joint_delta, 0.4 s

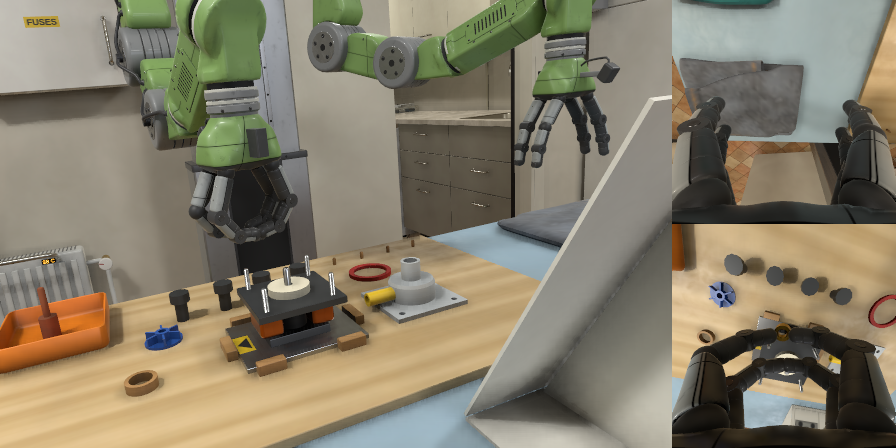R joints -5 4 35 78 107 162 6, 510 -159 119, -2 0 -100, -28 96 0, 11, tips 18 -14 131, 18 13 131, -18 5 129, -18 -5 129. L joints 25 -8 70 50 122 145 -173, 479 386 153, 0 0 -100, 0 -100 0, 126, tips 18 74 147, 18 -74 147, -18 -74 147, -18 74 147. Torso joints 807. Base. Camera 1091 -290 280, -89 38 -25, 41 91 -9

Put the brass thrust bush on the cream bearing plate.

R478689351418620364548489t500514491i500480487m500483488r500517488 L501498502501500501499500 B500500500
